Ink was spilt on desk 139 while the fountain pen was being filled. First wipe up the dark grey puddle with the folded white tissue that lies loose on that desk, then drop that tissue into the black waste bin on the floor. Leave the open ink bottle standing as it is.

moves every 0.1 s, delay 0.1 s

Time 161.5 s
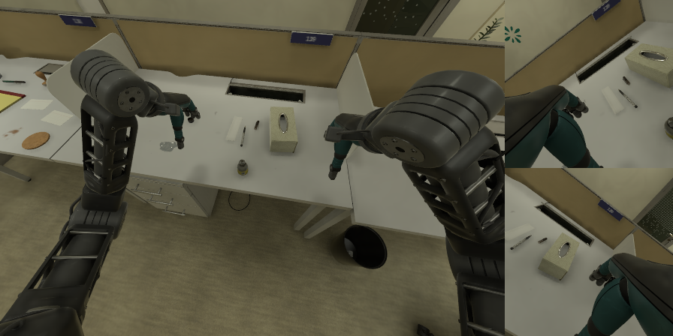C558 R546577311500600500518500598096t515488623i521606624m504606625r487607622e606584254 L454585338500600500483500402096t515512623i521394624m504394625r487393622e403606280 E510558

hold
B505500500
B516500500
B531500500
B545500500
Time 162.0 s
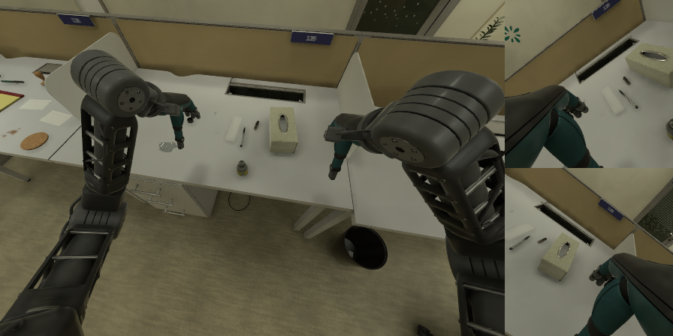C558 R546578314500600500517500598096t515488623i521606624m504606625r487607622e607584259 L454585341500600500483500402096t515512623i521394624m504394625r487393622e403606284 E510558

B555500500
B558500500
B555500500
B547500500
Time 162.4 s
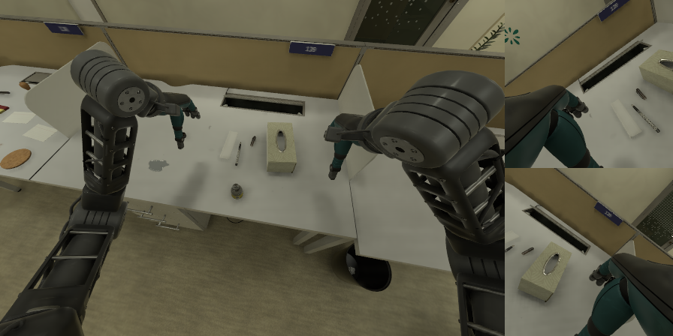C558 R550577318500600500517500599096t515488623i521606624m504606625r487607622e610584261 L458584345500600500483500401096t515512623i521394624m504394625r487393622e406605286 E510558

B535500500
B520500500
hold
hold
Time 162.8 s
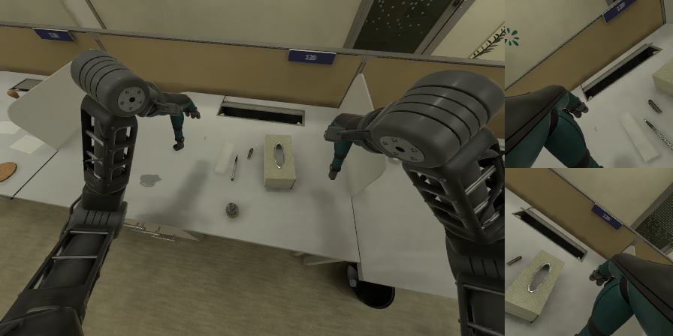C558 R546579311500600500517500599096t515488623i521606624m504606625r487607622e607586254 L454586337500600500483500401096t515512623i521394624m504394625r487393622e403608278 E510558

hold
hold
hold
hold
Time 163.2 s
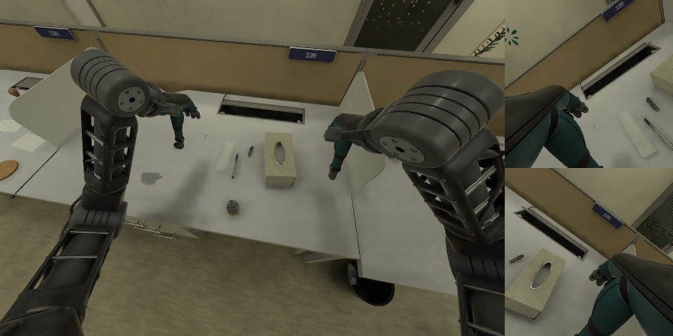C558 R549579313500600500518500598096t515488623i521606624m504606625r487607622e610586256 L457586340500600500482500402096t515512623i521394624m504394625r487393622e406607282 E510558

hold
hold
hold
hold
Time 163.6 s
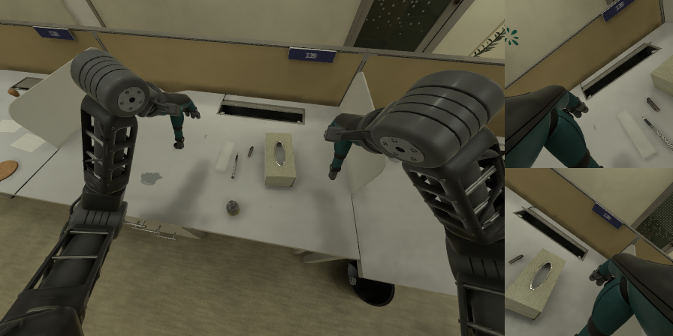C558 R546579311500600500517500599096t515488623i521606624m504606625r487607622e607586255 L454586337500600500483500401096t515512623i521394624m504394625r487393622e403607279 E510558

L501501501500502500500t500490501i500510501m500511500r500511500
L502503502500505500500t500489501i500512501m500512500r500512500e492497498
L503505503500507500500t500487501i500514501m500512500r500512500e486494497
L504506503500509500500t500488500i500511500m500512500r500512500e484493496
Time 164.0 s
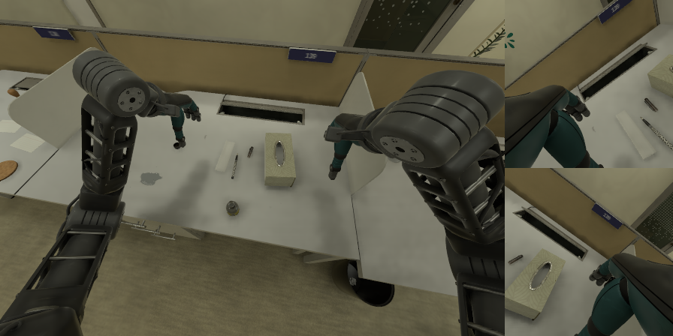C558 R546579311500600500517500599096t515488623i521606624m504606625r487607622e607586255 L455588337500600500477500403080t515501624i521407625m504405625r488405622e400606278 E510558

L505508504500512500500t500488500i500512500m500512500r500512500e484493495
L506510505500514500500t500498500i500499500m500501500r500506500e484492495
L506510506500514499500t500490500i500504500m500502500r500505500e486493495
L506509506500514499500t500496500i500503500m500504500r500503500e492497497
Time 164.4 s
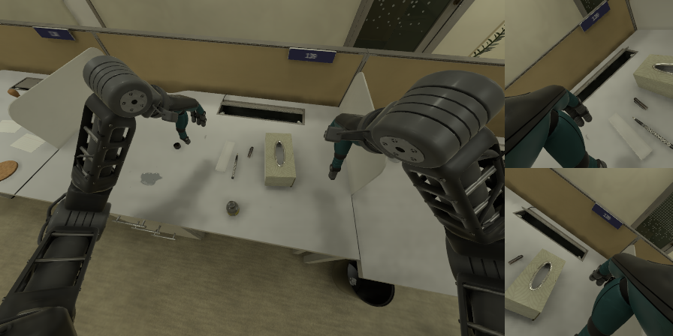C558 R546579311500600500517500599096t515488623i521606624m504606625r487607622e607586255 L457591339500600500459500409065t515492625i521413626m504412625r488415622e394603276 E510558

L505509506500514500500t500496500i500503500m500505500
L505510506500515500500m500501500
L506510506500515499500t500488498i500506499m500503499
L507510506500514499500t499500500i500502500m500502500
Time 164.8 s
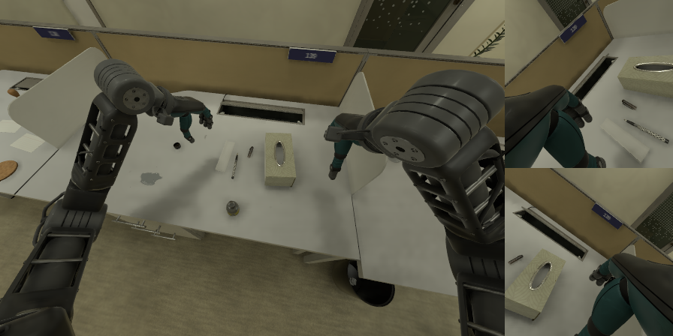C558 R546579311500600500517500599096t515488623i521606624m504606625r487607622e607586255 L460595342500600500440500420054t515486624i521417626m504417625r488418622e394604275 E510558

L506510505500514500500t500493500i500504500m500504500
L506510505500514500500t500506500i500498500m500500501
L505509505500514500500t500504500
L505509505500515500500m500499500
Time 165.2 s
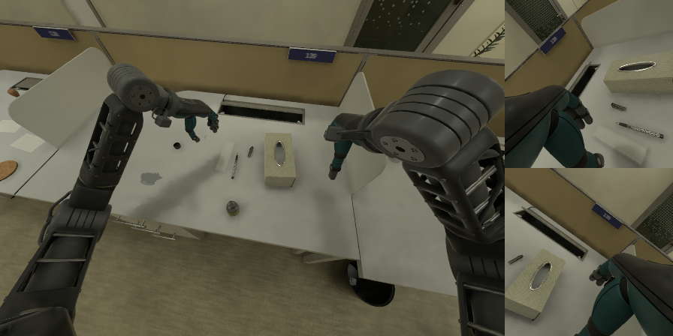C558 R546579311500600500517500599096t515488623i521606624m504606625r487607622e607586255 L462600344500600500425500434051t515485624i521419625m504419626r488418622e396605276 E510558

L506509505500515500500
L506510506500514500500
L506510506500514500500
L506510505500514500500
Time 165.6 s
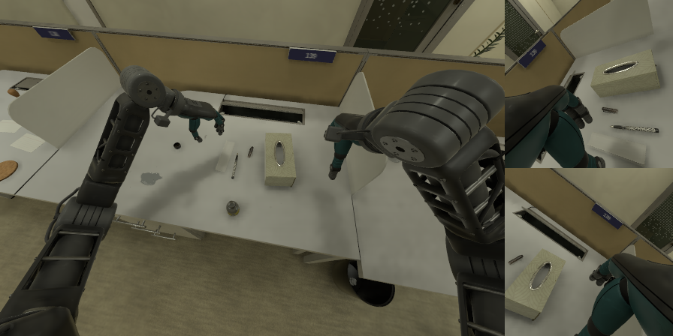C558 R546579311500600500517500599096t515488623i521606624m504606625r487607622e607586255 L465604347500600500412500452054t515487624i521419625m504419625r488418622e399605278 E510558

L506509505500514500500
L506509506500514500500
L506509507500514500500
L507510506500515500500
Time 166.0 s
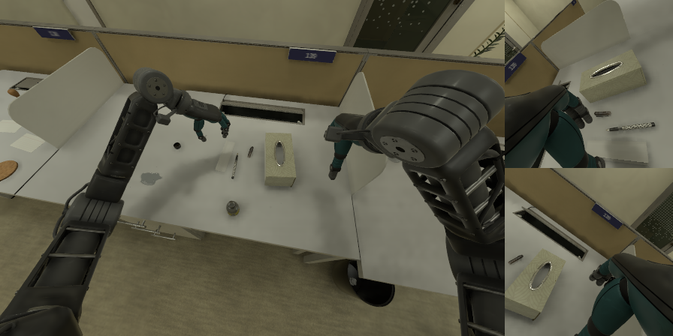C558 R546579311500600500517500599096t515488623i521606624m504606625r487607622e607586255 L467608349500600500404500472054t515487624i521419625m504419625r488418622e403604280 E510558

L506509506500515500500
L506510505500514500500
L505512505500514500500
L505514505501514500500
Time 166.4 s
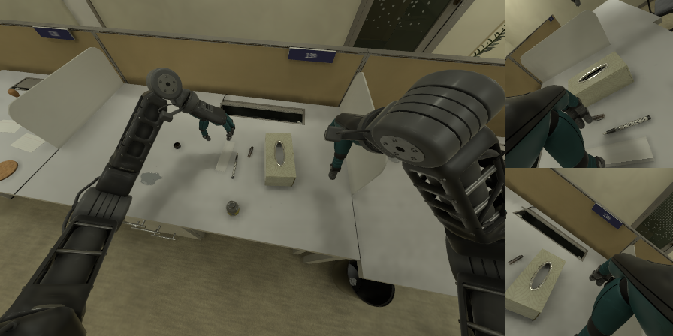C558 R546579311500600500517500599096t515488623i521606624m504606625r487607622e607586255 L470612352500600500400500494054t515487624i521419625m504419625r488418622e408602283 E510558

L506521504500513500500
L505528504500513500500
L504529503500511500500
L503525503500509500500
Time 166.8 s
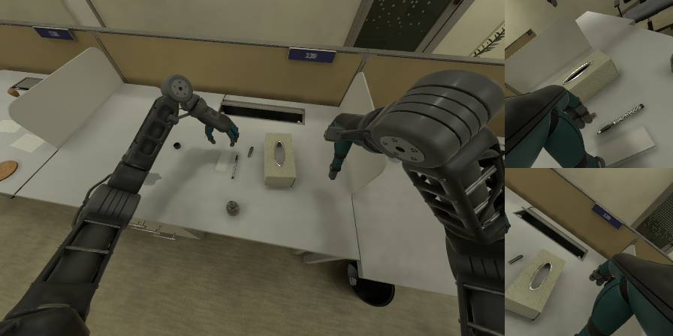C558 R546579311500600500517500599096t515488623i521606624m504606625r487607622e607586255 L472623353500600500401500512054t515487624i521419625m504419625r488418622e413603284 E510558

L502518502500507500500
L501512502500505500500
L500506501
L500502500
